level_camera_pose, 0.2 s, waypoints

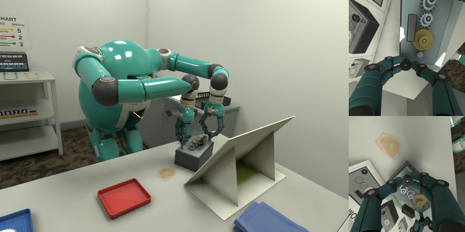R 70 398 785, -1 100 0, -31 0 95, 16, tips 0 -18 144, 12 15 146, -12 17 146. L 199 396 872, -1 100 1, -88 -1 47, 16, tips 0 17 144, 12 -15 145, -12 -17 146. Base. Camera 519, 3 35 93, 100 -9 0
R518599446499600500469500595016t500500500i500500500m500500500 L550599468499600501412499547016t500500500i500500500m500500500 B500500500

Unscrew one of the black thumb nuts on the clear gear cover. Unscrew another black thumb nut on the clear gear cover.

R518599447499600500426500567001t500513495i500492497m500489496 L550599468499600501400499497001t500488495i500508497m500512496
